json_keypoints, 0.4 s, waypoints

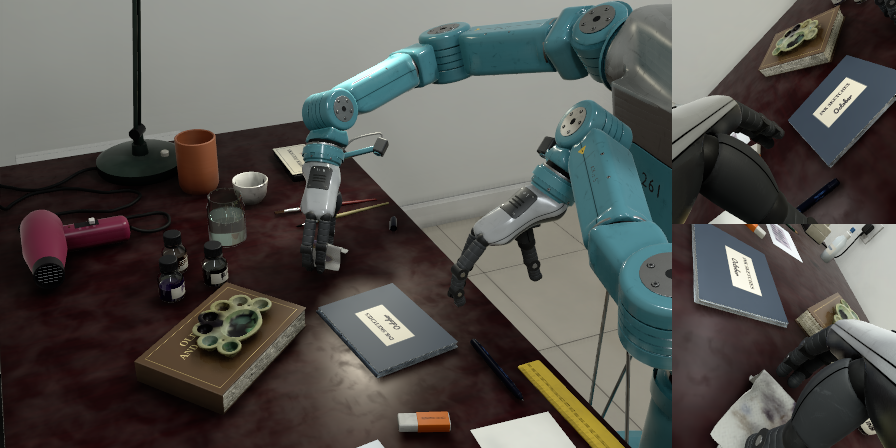R 545 -306 22, 4 5 -100, 56 82 6, 60, tips 15 9 125, 21 85 126, 4 83 126. L 409 -28 105, 0 0 -100, -100 0 0, 96, tips 15 12 123, 21 -106 124, 4 -106 125. Camera 924 713 698, -32 -81 -50, -93 37 0
{"right": {"points": [540.9, -311.8, 141.4, 522.4, -339.2, 19.2, 567.8, -272.9, 24.0], "thumb": [15.0, 8.5, 125.0], "index": [20.8, 84.7, 126.3], "middle": [3.7, 83.3, 126.2]}, "left": {"points": [409.3, -27.8, 225.1, 350.7, -27.6, 105.4, 466.7, -27.6, 104.9], "thumb": [15.2, 12.0, 123.1], "index": [21.2, -105.7, 124.2], "middle": [4.1, -106.2, 125.3]}}

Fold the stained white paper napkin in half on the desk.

{"right": {"points": [542.4, -310.3, 146.2, 518.4, -345.4, 24.9, 570.3, -269.6, 27.5], "thumb": [15.6, 3.5, 124.0], "index": [20.8, 90.4, 125.5], "middle": [3.7, 90.6, 125.2]}, "left": {"points": [409.3, -27.8, 225.1, 350.8, -27.6, 105.3, 466.8, -27.6, 104.8]}}
